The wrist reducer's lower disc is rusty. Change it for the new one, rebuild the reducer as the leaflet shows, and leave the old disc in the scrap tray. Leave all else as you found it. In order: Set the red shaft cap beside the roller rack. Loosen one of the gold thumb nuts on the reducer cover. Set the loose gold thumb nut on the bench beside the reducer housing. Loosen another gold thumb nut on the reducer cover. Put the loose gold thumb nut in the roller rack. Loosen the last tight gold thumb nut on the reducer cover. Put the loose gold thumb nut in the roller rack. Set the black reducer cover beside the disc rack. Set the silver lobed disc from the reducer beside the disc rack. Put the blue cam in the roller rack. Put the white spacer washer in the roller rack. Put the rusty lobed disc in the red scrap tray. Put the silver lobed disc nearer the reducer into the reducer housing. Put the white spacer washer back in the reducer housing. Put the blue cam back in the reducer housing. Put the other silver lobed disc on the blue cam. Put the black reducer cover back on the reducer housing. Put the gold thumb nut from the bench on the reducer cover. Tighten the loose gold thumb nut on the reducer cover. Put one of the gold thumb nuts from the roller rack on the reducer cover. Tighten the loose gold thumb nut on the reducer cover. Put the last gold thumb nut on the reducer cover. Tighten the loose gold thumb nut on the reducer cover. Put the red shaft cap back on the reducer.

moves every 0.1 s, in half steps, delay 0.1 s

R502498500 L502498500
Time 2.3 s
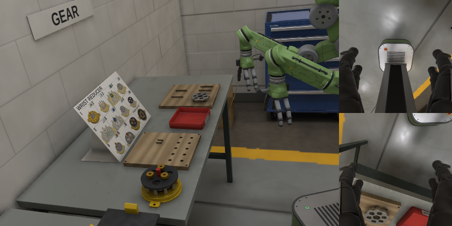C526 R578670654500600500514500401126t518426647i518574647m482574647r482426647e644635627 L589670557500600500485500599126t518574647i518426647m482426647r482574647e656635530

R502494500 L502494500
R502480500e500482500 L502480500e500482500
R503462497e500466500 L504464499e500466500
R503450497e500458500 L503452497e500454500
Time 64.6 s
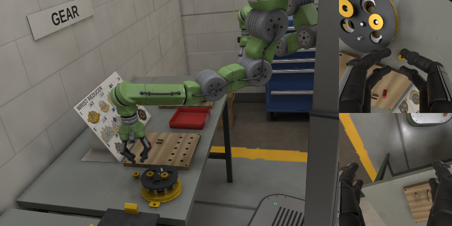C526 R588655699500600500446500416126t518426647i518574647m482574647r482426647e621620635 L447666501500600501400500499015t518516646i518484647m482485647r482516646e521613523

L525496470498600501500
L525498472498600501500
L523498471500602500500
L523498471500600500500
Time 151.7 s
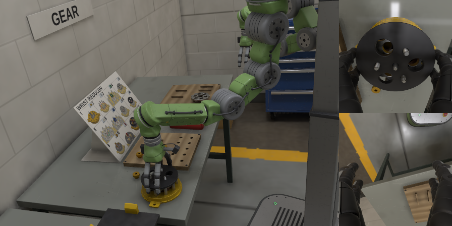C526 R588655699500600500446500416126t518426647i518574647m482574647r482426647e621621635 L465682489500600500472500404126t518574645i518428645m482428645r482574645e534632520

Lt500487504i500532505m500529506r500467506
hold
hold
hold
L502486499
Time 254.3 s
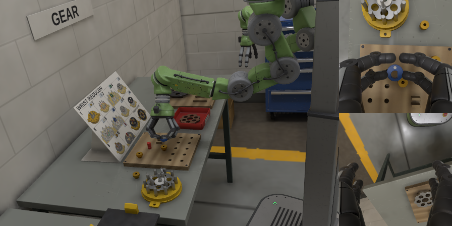C526 R590655699500600500444500417126t518426647i518574647m482574647r482426647e621621635 L467670527488589455404501528004t519513627i518493626m482479630r482520630e550628542

L494498393
L496498393499498502500
L496498393
L493502395
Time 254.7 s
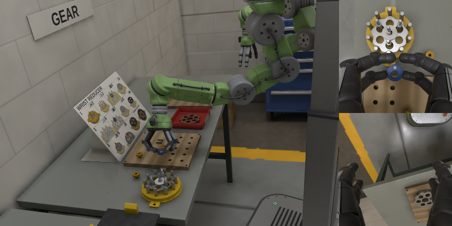C526 R590655699500600500444500417126t518426647i518574647m482574647r482426647e621621635 L466670503488589456404500527004t519513627i518493626m482479630r482520630e548628537

L492508400e483498473
L493516428e487498480
L496522460
L500514484
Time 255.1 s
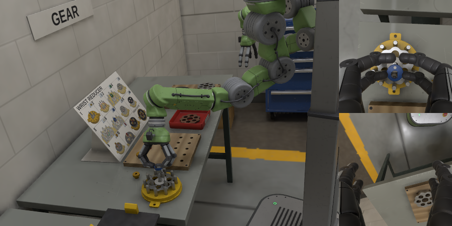C526 R590655699500600500444500417126t518426647i518574647m482574647r482426647e621621635 L464672486488589456404500527004t519513627i518493626m482479630r482520630e545628533

hold
hold
hold
hold
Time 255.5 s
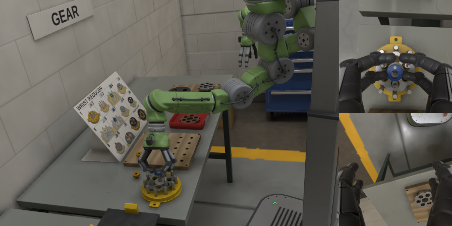C526 R590655699500600500444500417126t518426647i518574647m482574647r482426647e621621635 L464674484488589455404500527004t519513627i518493626m482479630r482520630e545629532

hold
L502498501
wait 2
L502498501500498500500
L501498504498494499500
L501502504
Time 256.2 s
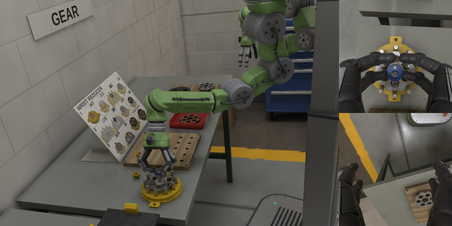C526 R590655699500600500444500417126t518426647i518574647m482574647r482426647e621621635 L464674484488588455403500525004t519513627i518493626m482479630r482520630e545629532

L501506502500498500500
L502508499
L502508499
L502508501
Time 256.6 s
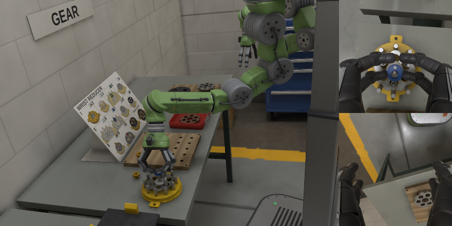C526 R590655699500600500444500417126t518426647i518574647m482574647r482426647e621621635 L463676484489588454403500524004t519513627i518493626m482479630r482520630e545629532

L502508501
L504510501
L504510499
L502510499
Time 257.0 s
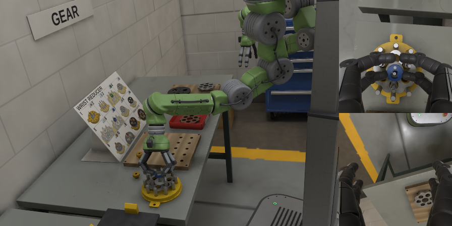C526 R590655699500600500444500417126t518426647i518574647m482574647r482426647e621621635 L463678484489588454403500524004t519513627i518493626m482479630r482520630e545630532

L502510501
L502510501
L502508501
L502508499
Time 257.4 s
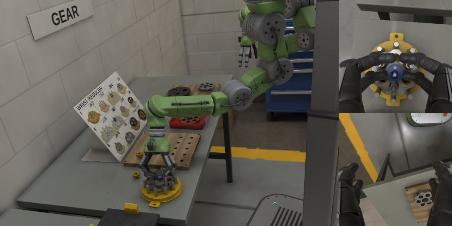C526 R590655699500600500444500417126t518426647i518574647m482574647r482426647e621621635 L463681484489588454403500524004t519513627i518493626m482479630r482520630e545631532

L502510499
L502510501
L502508501
L502508501
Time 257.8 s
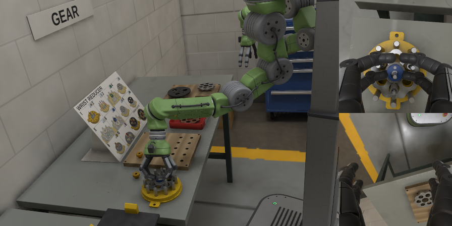C526 R590655699500600500444500417126t518426647i518574647m482574647r482426647e621621635 L464683484489588454403501524004t519513627i518493626m482479630r482519630e545632532

L502510501
L502508501
L502498501
hold
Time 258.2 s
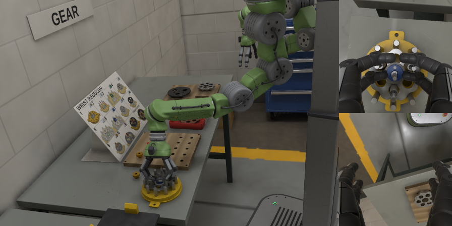C526 R590655699500600500444500417126t518426647i518574647m482574647r482426647e621621635 L464684484489588454403500524004t519513627i518492626m482479630r482519630e545632532

hold
hold
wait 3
Lt500503501i500497501m500508496r500492496
Lt500508503i500490504m500502499r500499499
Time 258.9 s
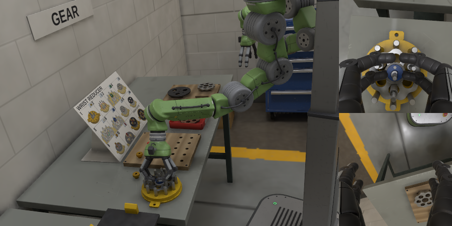C526 R590655699500600500444500417126t518426647i518574647m482574647r482426647e621621635 L463684484489588454403500524004t519513627i518492626m482479630r482519630e545632532

Lt500511503i500484504m500497500r500504500
Lm500496500r500505500
Lt500505501i500491502r500505500
Li500496501
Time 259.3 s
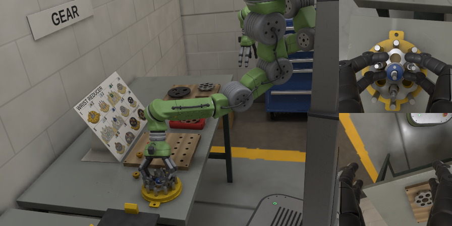C526 R590655699500600500444500417126t518426647i518574647m482574647r482426647e621621635 L463684484489588454403500524029t519523630i518478630m482476630r482523630e545632532

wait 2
Lr500500501
hold
Lr500499500
Lm500500501
L502498501t500502500i500497500m500498501r500502500
L502490501t500508500i500492500m500491501r500508500
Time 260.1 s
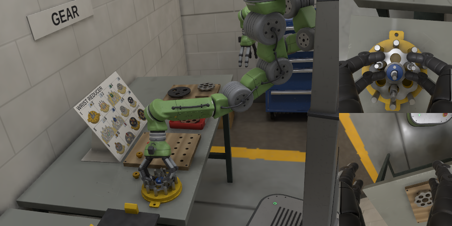C526 R590655699500600500444500417126t518426647i518574647m482574647r482426647e621621635 L463684484489588454403500524033t519525631i518476631m482475630r482525631e545632532

L502480499504500501500t500511506i500487508m500483509r500513508
L503462497524500494500t500514512i500483515m500482515r500517515
L502444494549500486500t500516514i500482514m500482513r500518514
L498440493562500486500t500518510i500482508m500485507r500517508
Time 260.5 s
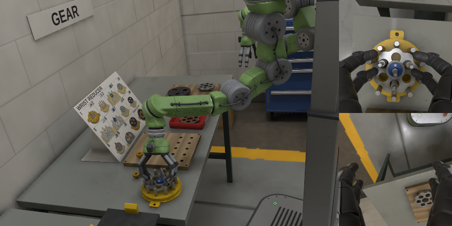C526 R590655699500600500444500417126t518426647i518574647m482574647r482426647e621621635 L464677484493595471403501524069t519541642i518457644m482455644r482544644e540626528

L498448493559500487500t500518505i500483503m500485503r500517503
L501464496539500492500t500514502m500488501
L502484499i500493500m500493500
L504496501502500499500r500503500
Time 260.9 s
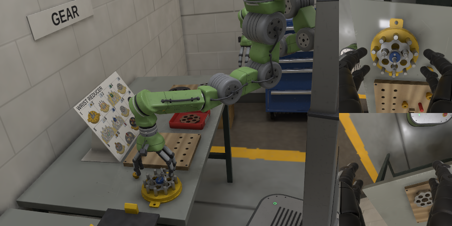C526 R589655699500600500444500417126t518426647i518574647m482574647r482426647e621621635 L463670484500600499403500524102t519559647i518441647m482441647r482559647e532617520

hold
Li500499500
B501497492
B504492476
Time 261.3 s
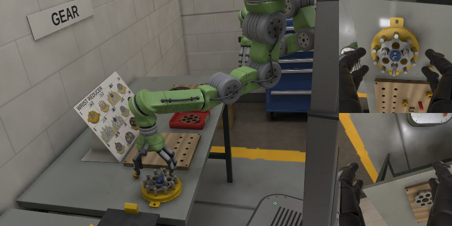C526 R590655699500600500444500417126t518426647i518574647m482574647r482426647e621621635 L463670485500600500403500524105t519560647i518439647m482439646r482561647e532616519

B507487459
B509483446
B509480439
B509479438
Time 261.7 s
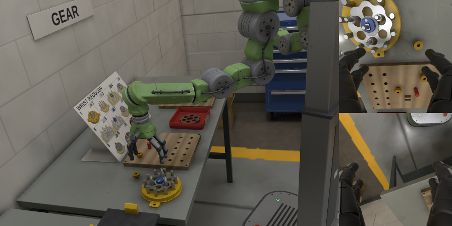C526 R612655710500600500432500427126t518426647i518574647m482574647r482426647e633621642 L453670519500600500408500539106t519561647i518439647m482439646r482561647e527616542

B509481444
B507485455
L500500492 B505491470
B502497487
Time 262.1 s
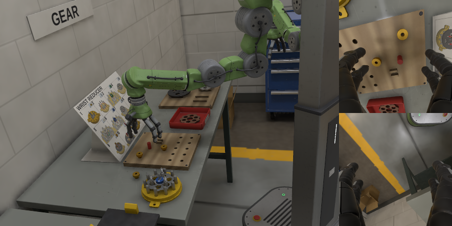C526 R634656717500600500422499437126t518426647i518574647m482574647r482426647e644621645 L449669550500600499415500552106t519561647i518439647m482439646r482561647e524616562

hold
hold
hold
hold
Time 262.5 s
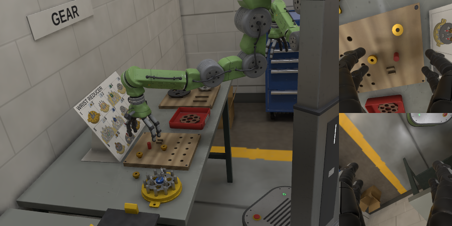C526 R633655716500600500422500437126t518426647i518574647m482574647r482426647e644621646 L448670549500600500415500552106t519561647i518439647m482439646r482561647e524616562

hold
hold
hold
hold
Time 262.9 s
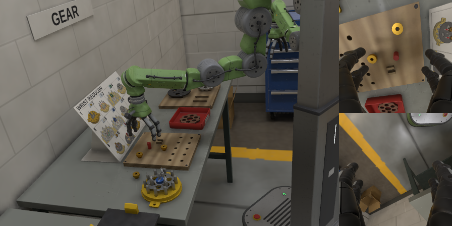C526 R634655717500600500422500437126t518426647i518574647m482574647r482426647e644621646 L449669550500600499415500552106t519561647i518439647m482439646r482561647e524616562

L517500527500490500500
L535500561502478500500
L546498584502472500500
L550498594500468500500
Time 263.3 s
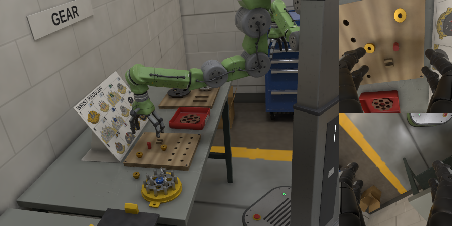C526 R633655716500600500422500437126t518426647i518574647m482574647r482426647e644621646 L454670561500600500408500540106t519561647i518439647m482439646r482561647e531619567

L552500594500466500500
L550500594502466500500
L550502594502468498500
L550502592502468498500
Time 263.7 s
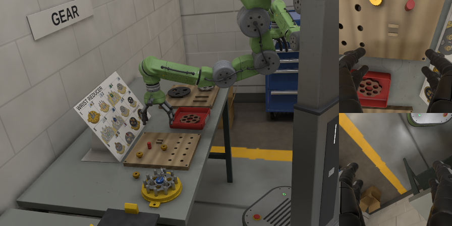C526 R634655717500600500422500437126t518426647i518574647m482574647r482426647e644621646 L464670579499600500402499518106t519561647i518439647m482439646r482561647e539623572

L550502594502466498500
L550502594502466498500
L550500594502468498500
L550500594502468498500
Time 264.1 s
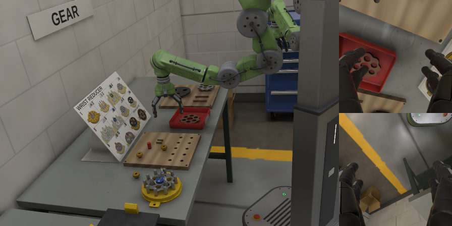C526 R634655717500600500422500437126t518426647i518574647m482574647r482426647e644621646 L475670600499600500400499493106t519561647i518439647m482439646r482561647e546626576

L550502594500466500500
L550500594502466500500
L550500594502468498500
L548502592502468498500
